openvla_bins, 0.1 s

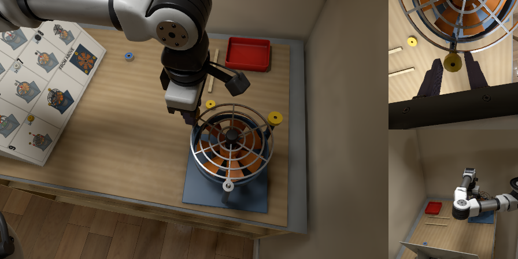R -2 -39 485, 6 44 89, -25 88 -42, 35. Base. Camera 605, -6 -44 -90

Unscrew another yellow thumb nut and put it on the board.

128 128 128 131 148 168 81 128 128 128
